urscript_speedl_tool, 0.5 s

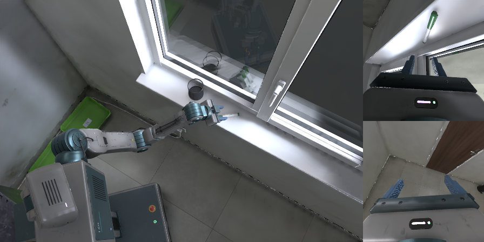R -4 995 -388, 64 66 -40, -26 -30 -92, 110. L 110 1410 531, 64 73 24, -28 -7 96, 46. Camera 1546, -6 94 33, 100 6 0

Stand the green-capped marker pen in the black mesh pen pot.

speedl(in_tool([0.000, 0.000, -0.001, 0.00, 0.00, 0.00]), a=5) # right
rq_move(0) # right
speedl(in_tool([0.109, 0.043, 0.033, 0.24, -0.06, 0.07]), a=5) # left
rq_move(149) # left
